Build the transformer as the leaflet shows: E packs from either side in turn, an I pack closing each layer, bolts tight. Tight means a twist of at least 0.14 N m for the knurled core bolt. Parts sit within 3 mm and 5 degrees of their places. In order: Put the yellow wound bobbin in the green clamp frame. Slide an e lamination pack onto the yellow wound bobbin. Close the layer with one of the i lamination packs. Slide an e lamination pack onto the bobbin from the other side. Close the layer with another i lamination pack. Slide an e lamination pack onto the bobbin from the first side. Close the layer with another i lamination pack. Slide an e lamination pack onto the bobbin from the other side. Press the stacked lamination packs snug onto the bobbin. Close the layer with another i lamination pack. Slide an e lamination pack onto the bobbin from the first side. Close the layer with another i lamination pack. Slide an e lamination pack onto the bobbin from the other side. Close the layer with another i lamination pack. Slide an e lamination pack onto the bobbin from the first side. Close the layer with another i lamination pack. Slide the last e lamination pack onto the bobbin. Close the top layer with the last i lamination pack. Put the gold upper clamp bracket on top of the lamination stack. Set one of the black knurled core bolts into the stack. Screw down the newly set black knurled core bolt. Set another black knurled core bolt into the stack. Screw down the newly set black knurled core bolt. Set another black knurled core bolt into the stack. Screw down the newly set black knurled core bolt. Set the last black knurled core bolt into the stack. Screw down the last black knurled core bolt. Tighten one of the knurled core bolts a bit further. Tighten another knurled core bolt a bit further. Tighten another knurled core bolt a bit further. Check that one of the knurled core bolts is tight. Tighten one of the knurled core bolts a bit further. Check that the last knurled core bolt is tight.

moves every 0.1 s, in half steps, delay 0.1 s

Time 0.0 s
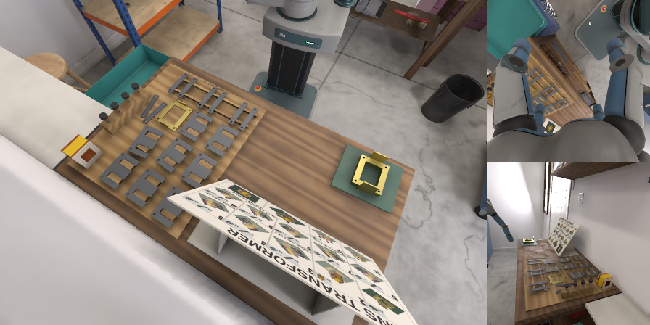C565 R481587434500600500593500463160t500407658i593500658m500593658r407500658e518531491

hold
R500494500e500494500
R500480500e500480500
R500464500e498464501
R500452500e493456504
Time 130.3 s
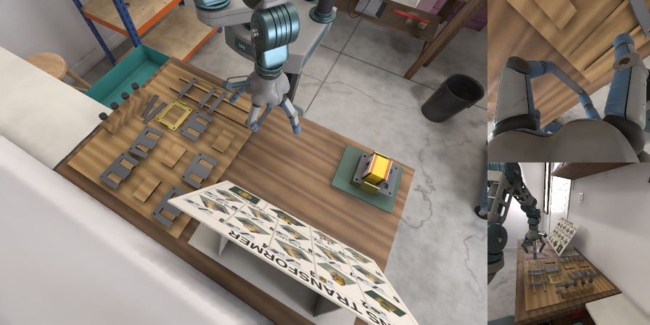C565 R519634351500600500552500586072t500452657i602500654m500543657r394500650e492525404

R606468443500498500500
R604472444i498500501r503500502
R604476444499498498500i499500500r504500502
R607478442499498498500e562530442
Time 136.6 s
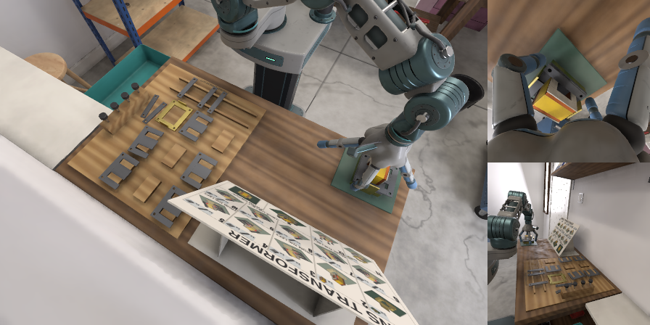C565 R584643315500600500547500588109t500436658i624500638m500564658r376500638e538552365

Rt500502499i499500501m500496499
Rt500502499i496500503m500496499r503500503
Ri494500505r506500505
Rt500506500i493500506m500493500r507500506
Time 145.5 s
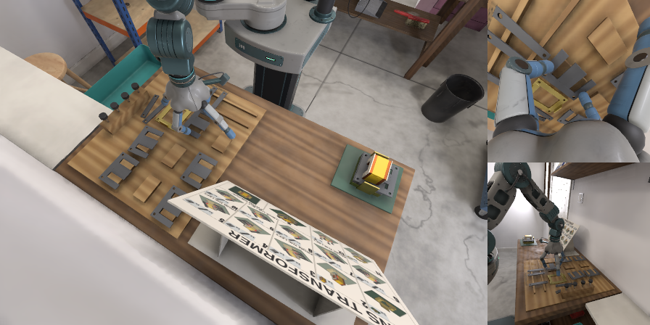C565 R468639351500600500449500414072t500451657i626500636m500542657r387500646e474527406

R607468467
R616478465
R618482464500498500500
R619484463
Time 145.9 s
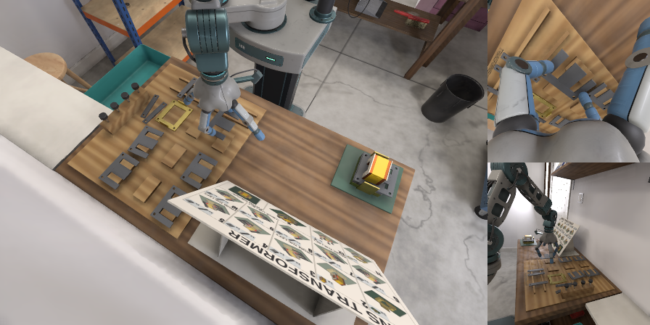C565 R490632345500600500448500414072t500451657i626500636m500542657r387500646e482525403

R619486463502498499500
R618488464
R616492465499498498500e551520458
R616494465499496498500
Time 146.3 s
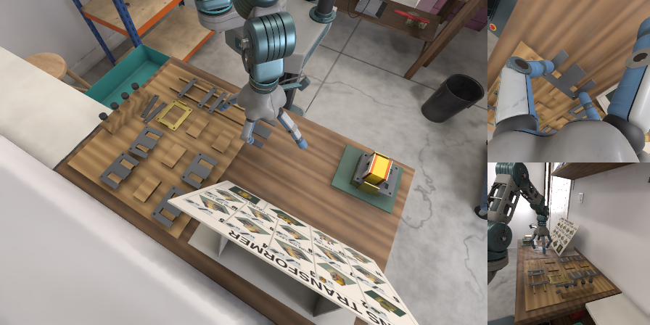C565 R515629337500600501449500414072t500451657i626500636m500542657r387500646e493527394

R616496465
R619498460
R621498461
R619498466499498498500
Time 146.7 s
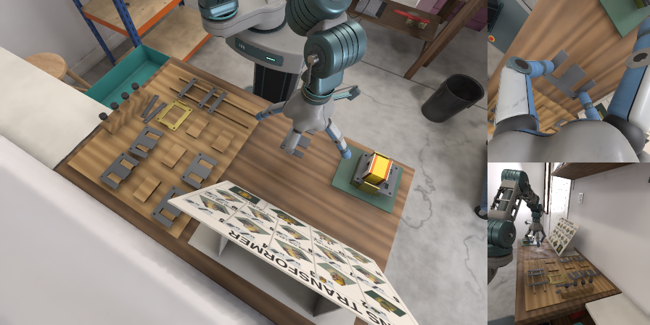C565 R541629329500600501451500413072t500451657i626500636m500542657r387500646e507532384

R614502467
R606508468
R587518474497498500500
R565526481e548538474
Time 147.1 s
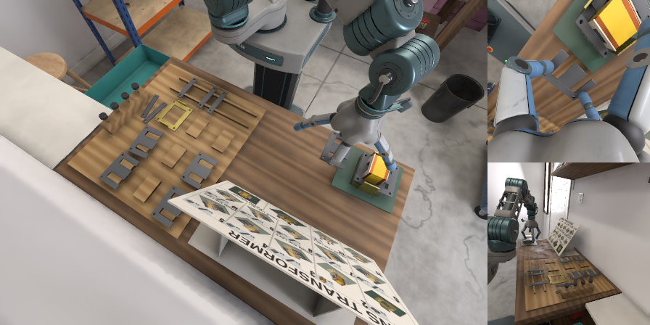C565 R566629322500600501451501413072t500451657i626500636m500542657r387500646e523538374

R537528488e529528485
R517528492e517516489
R509524495e508514494
R505516496
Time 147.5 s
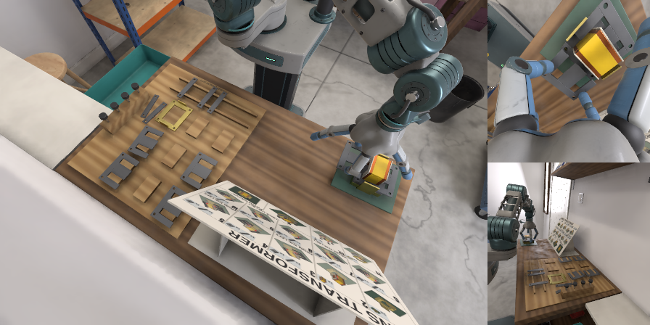C565 R576635318500600500452500412072t500451657i626500636m500542657r387500646e531544369

hold
R498502501
hold
hold
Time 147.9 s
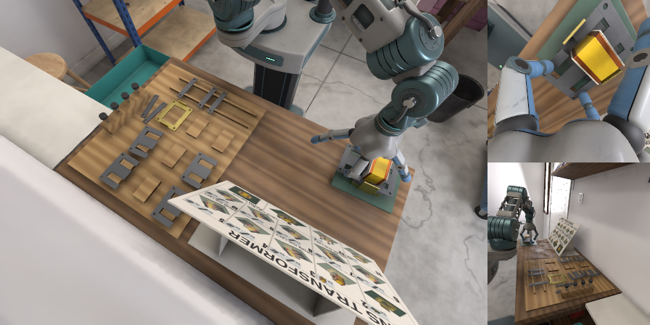C565 R576638318500600499452500412072t500451657i626500636m500542657r387500646e532545369

hold
R502500499
R504500499499498498500
R506500498
hold
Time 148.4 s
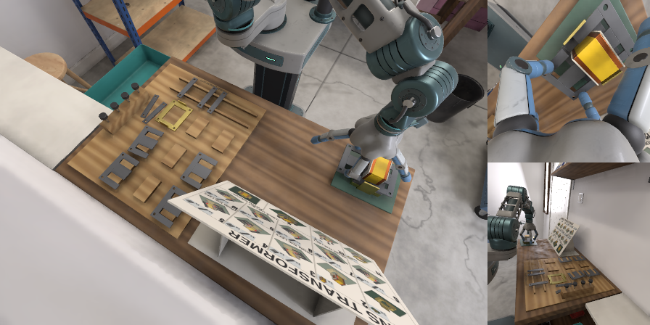C565 R577638318501600499452500412072t500451657i626500636m500542657r387500646e532546369

R503500497
R502498496
R504498499
R504498502
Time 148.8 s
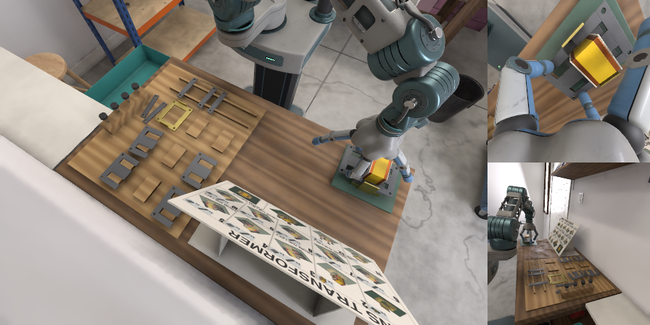C565 R577638317501600499453499412072t500451657i626500636m500542657r387500646e532546368

R504500499
R502500496
R503498497
R504498502
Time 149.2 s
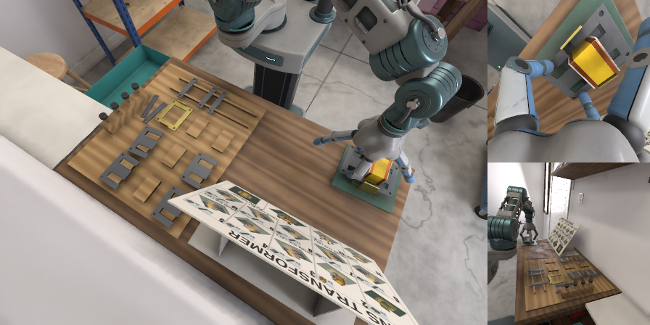C565 R578638317501600499453499412072t500451657i626500636m500542657r387500646e533546368

R506498501
R506500495
R508500494
R509500495
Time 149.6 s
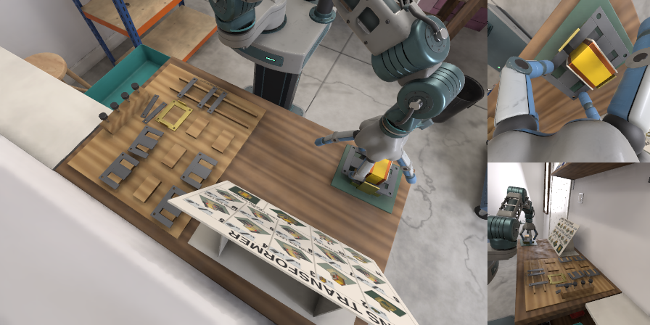C565 R579638317501600499453499412072t500451657i626500636m500542657r387500646e534547367

R509500495
R511502494
R511502494
R509502495
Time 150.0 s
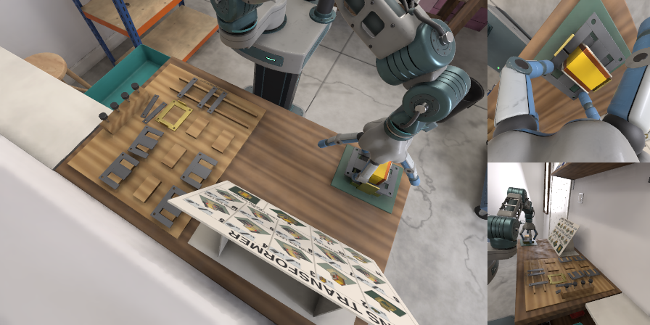C565 R582638315501600499453500412072t500451657i626500636m500542657r387500646e536548366

R509502495
R509502495
hold
R502500499
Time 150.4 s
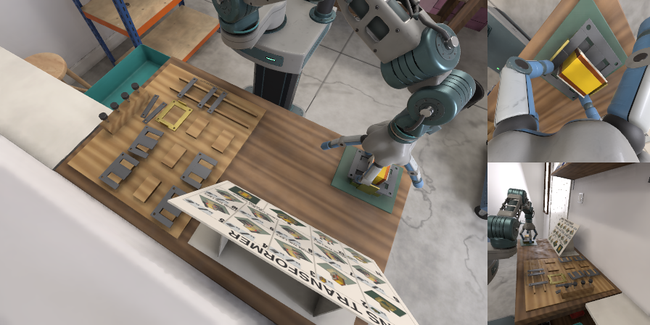C565 R584639314501600499453500412072t500451657i626500636m500542657r387500646e537549365

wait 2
Rt500520495m500468487
Rt500505499m500492498
Rt500498500m500502500
Rt500497500m500503500
hold
Rm500502500
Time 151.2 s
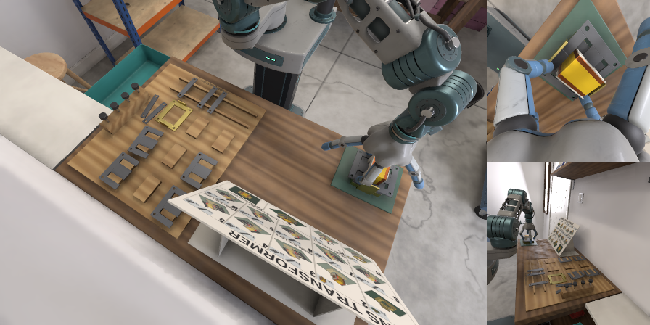C565 R584639314501600499453500412075t500450657i626500636m500544657r387500646e538549365

hold
R498498501
R494496505
R480496514501500502500t500501500m500504500r498500499
R468498521t500503500i499500501r494500496
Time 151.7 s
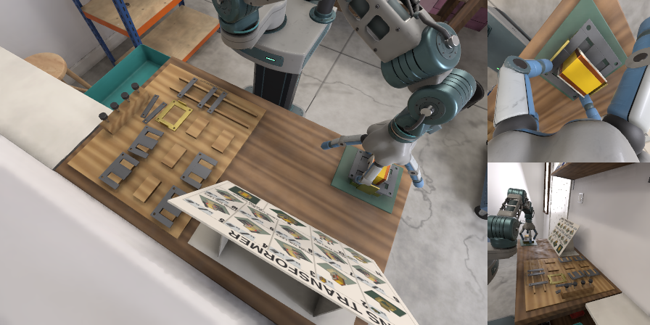C565 R583639315501600499453499412077t500449657i626500636m500545657r387500646e537549365

R463504525i499500502m500503500r493500495
R468510521501500502500r493500494
R486514509r495500495
R506516498i499500501r496500497
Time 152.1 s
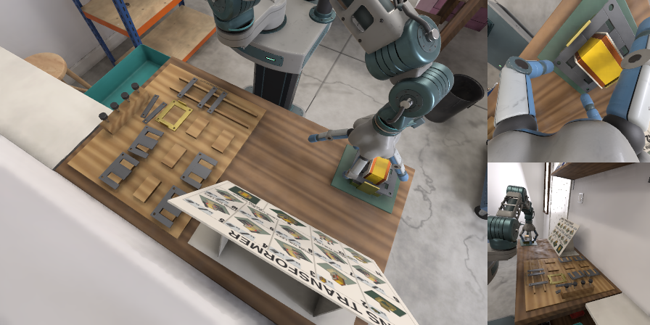C565 R576640319500600499453499412078t500451657i625500637m500548657r379500641e532546369

R518510491
R524502488
R518500491
R511500494
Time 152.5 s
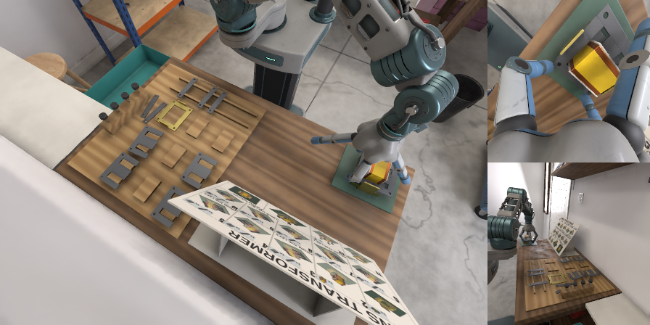C565 R580642317500600500453500412078t500451657i625500638m500548657r376500638e535548367

hold
hold
hold
R498496501t500497500m500503500
R496490501m500504500
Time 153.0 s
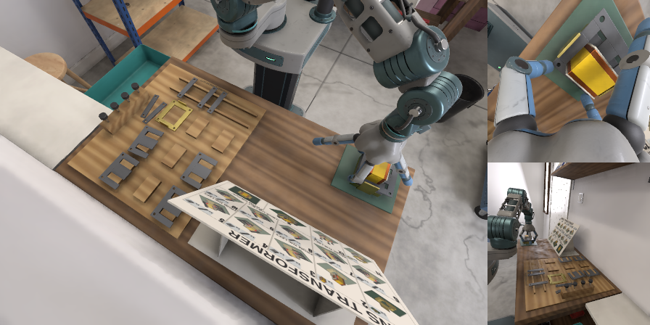C565 R580642317500600500453500412078t500451657i625500638m500548657r376500638e536548366

R494474502t500497501m500504500
R493458503m500502500
R491438505t500501500
R483426511502502499500t500501500m500499500
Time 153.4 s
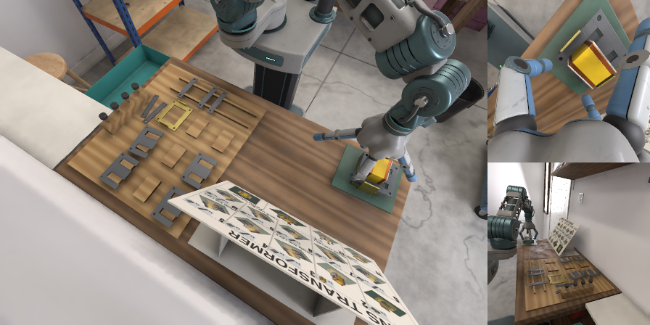C565 R579635317500600500453500412085t500448658i625500638m500552657r376500638e534545368

R453434528
R421454546501502502500
R402476556501502502500e423462557
R397494560
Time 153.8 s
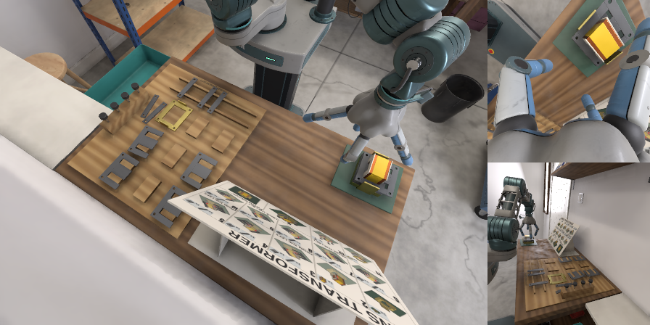C565 R567622325500600500452500412083t500449658i625500638m500551657r376500638e524536375

R395506562501502502500
R395512562
R395514562
R394514563502502499500
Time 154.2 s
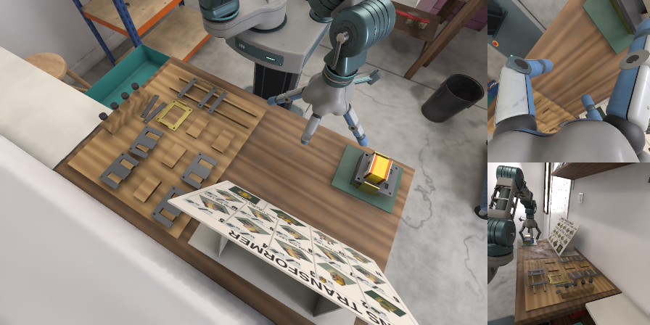C565 R545624338500600499451499413083t500449658i625500638m500551657r376500638e508529389

R395512562
R394512560
R394512560
R394512560501502502500
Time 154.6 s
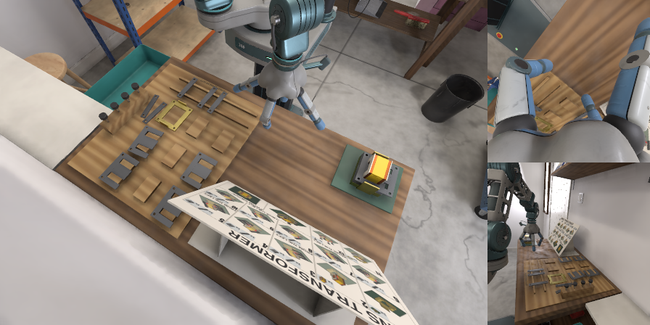C565 R522627351501600499450500413083t500449658i625500638m500551657r376500638e494523403

R396514559
R396518559501502502500
R397522557
R405524554e472500548
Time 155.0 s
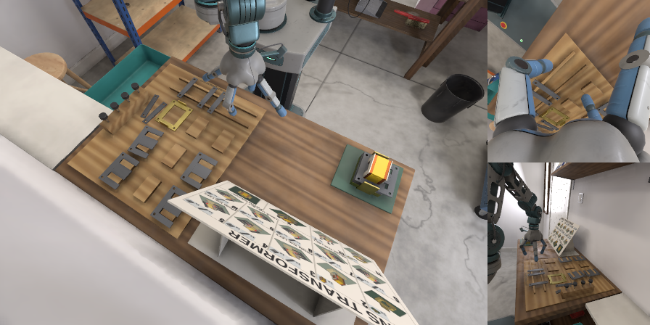C565 R499630364500600499449500414083t500449658i625500638m500551657r376500638e484520417

R421528546501502502500
R436530536
R458524521
R477516513
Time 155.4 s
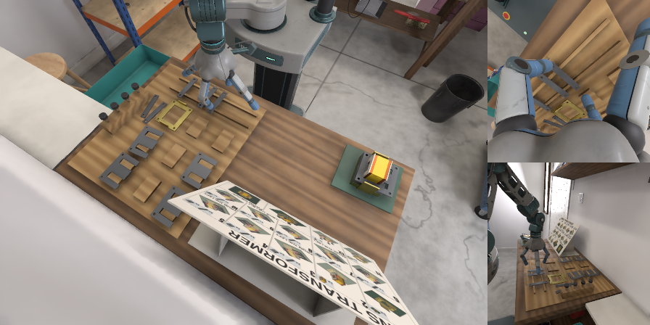C565 R483636373500600500449500414083t500449658i625500638m500551657r376500638e479520424

R492508506
hold
R499500498
hold
Rt500494500m500506500
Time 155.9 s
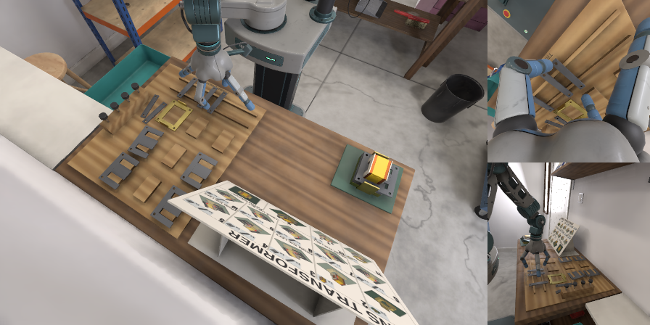C565 R481638374500600500448500414083t500449658i625500638m500551657r376500638e479520424

R507494497500502500500t500482500m500518500
R517484492500506500500t500475500m500526500
R536474478500514500500
R558470466500522500500t500490499
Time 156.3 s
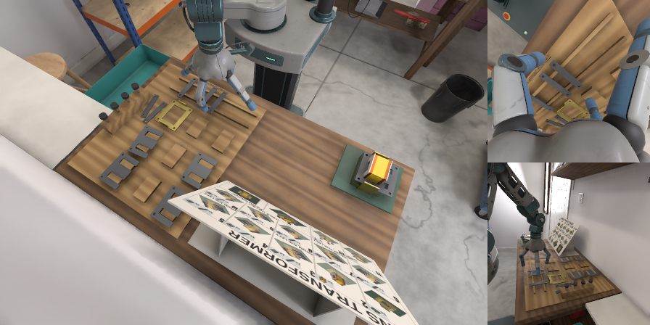C565 R483636373500600500445500416122t500429658i625500638m500570658r376500638e479520424

R579472454500530500500
R592478449500536500500
R600484445502538499500
R601486444502538499500
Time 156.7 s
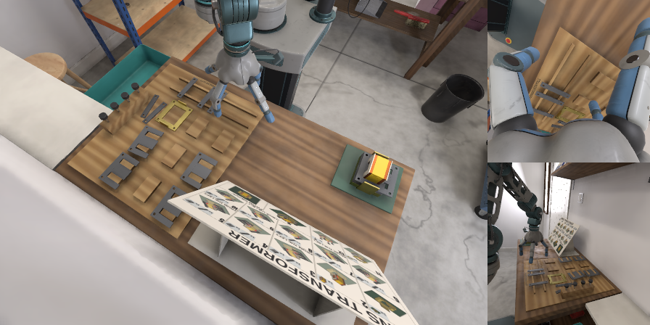C565 R501630363499600500427500432135t500423657i625500638m500577657r376500638e483520419

R600488442499538498500
R598488443499540498500
R598486443500540500500e547522447
R600486442500540500500
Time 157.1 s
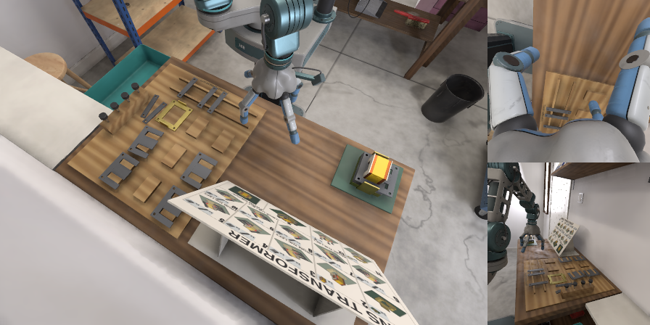C565 R523627350500600501410500456135t500423657i625500638m500577657r376500638e492523405

R601488444499538498500
R604492441499538498500
R601492441497540500500
R599492441497540500500
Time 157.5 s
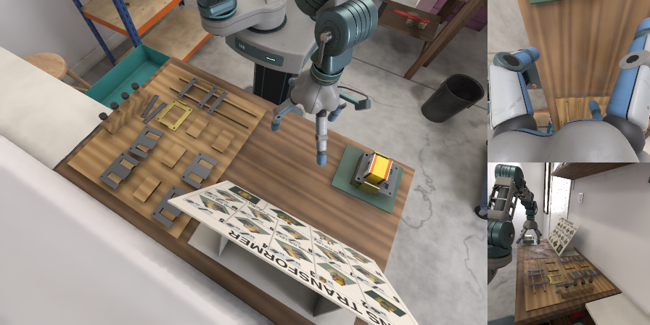C565 R545625338500600501401500485135t500423657i625500638m500577657r376500638e505528392

R599494441499538498500
R600494439499538498500
R601494441497540500500
R601496444497540500500
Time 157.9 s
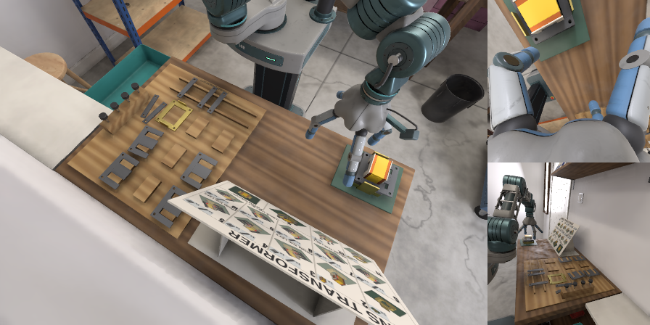C565 R569623323500600501402500519135t500423657i625500638m500577657r376500638e524537375

R595504446499538498500e577548445
R586512451499534498500e572548452
R565524463499526498500e558540463
R547536475497518500500e544532478
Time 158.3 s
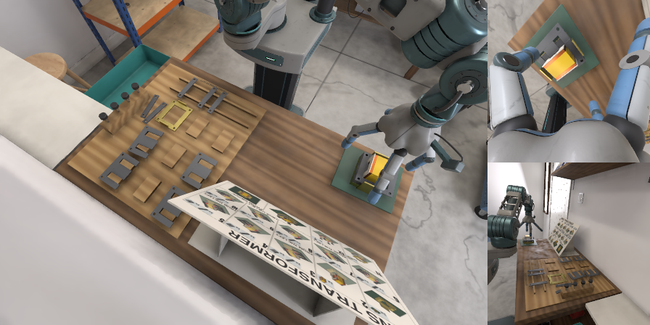C565 R586625314500600501409500541135t500423657i625500638m500577657r376500638e537545366

R523542487497510500500e526530484
R507542497e511522491
R500534500499500498500e502514496
R500524500e502508496
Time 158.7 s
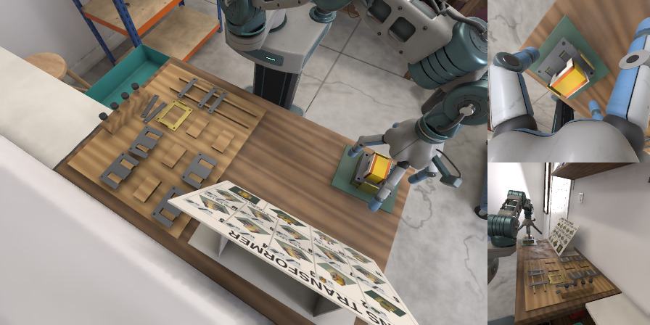C565 R591634311500600500412499547135t500423657i625500638m500577657r376500638e543551362

R500512500
hold
hold
hold
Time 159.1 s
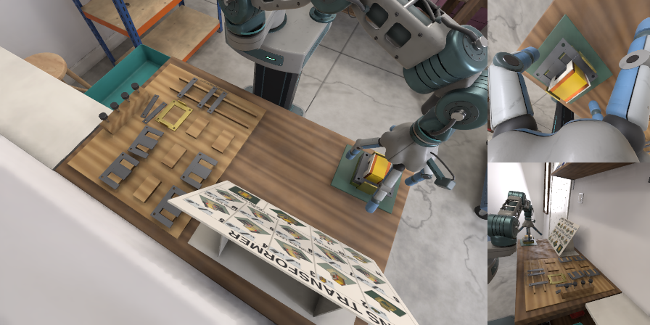C565 R591636311500600500412500547135t500423657i625500638m500577657r376500638e543552362

R500504500
R500508500
R500514500500502500500
R500520503
R500522503
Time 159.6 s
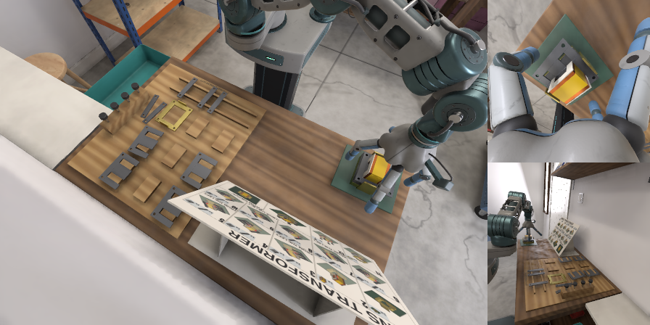C565 R591638311500600500412500548135t500423657i625500638m500577657r376500638e544553362

R500520500
R499514498
R500508500
hold
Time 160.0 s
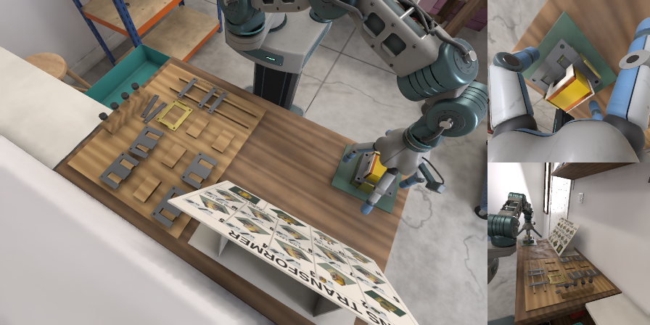C565 R591642311500600500412500548135t500423657i625500638m500577657r376500638e544554361

hold
hold
Rt500507500m500494500
Rt500513500m500488500
Rt500513500m500488500
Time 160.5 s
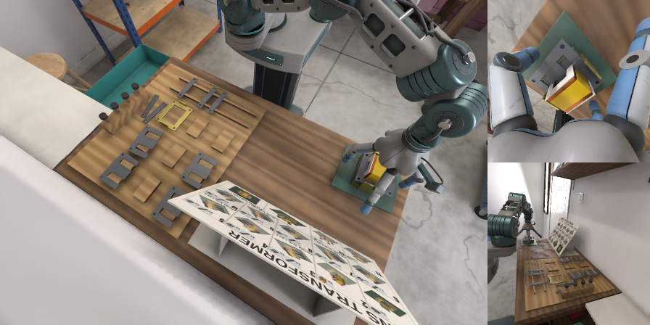C565 R591642311500600500412500548133t500424657i625500638m500577657r376500638e544554361

Rt500512500m500488500
Rt500498500m500488500
Rm500488500
Rm500488500
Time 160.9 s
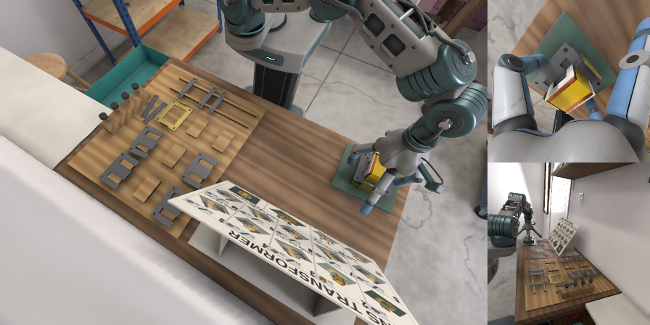C565 R591642311500600500412500548105t500437657i625500638m500562657r376500638e544554361

Rm500488500
Rm500488500
Rt500504500i499500501m500498499
Rt500508500i496500503m500496498r503500502
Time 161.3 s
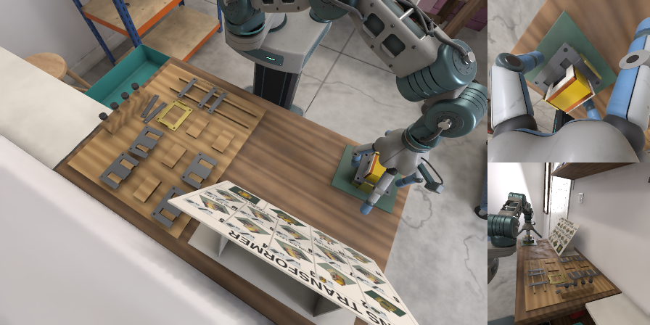C565 R591642311500600500412500548098t500432657i625500638m500549658r376500638e544554361

Rt500509500i493500506m500493498r507500506
Ri493500506
Rt500509499i493500505m500488498r507500505
Rt500508500i493500505m500487498r507500505
